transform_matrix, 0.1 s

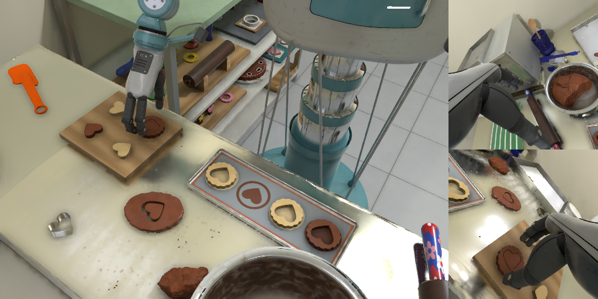R 287 -375 53, 1 0 -100, 99 -17 1, 65, tips 15 6 125, 21 87 125, 4 87 126. L 512 38 407, 0 0 -100, -100 0 0, 96, tips 15 12 123, 21 -106 124, 4 -106 125. Base. Camera 848 -120 640, -65 -12 -75, -21 98 3
right matrix: 0.172 0.985 0.014 0.287 0.985 -0.172 0.001 -0.375 0.003 0.013 -1.000 0.053; gripper: 0.065; thumb: 0.015 0.006 0.125; index: 0.021 0.087 0.125; middle: 0.004 0.087 0.126
left matrix: 0.000 -1.000 0.000 0.512 -1.000 0.000 0.000 0.038 0.000 0.000 -1.000 0.407; gripper: 0.096; thumb: 0.015 0.012 0.123; index: 0.021 -0.106 0.124; middle: 0.004 -0.106 0.125
base: 0.000 0.000 0.000

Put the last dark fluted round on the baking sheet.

right matrix: 0.173 0.985 0.013 0.285 0.985 -0.173 -0.001 -0.378 0.001 0.013 -1.000 0.049; gripper: 0.066; thumb: 0.015 0.007 0.125
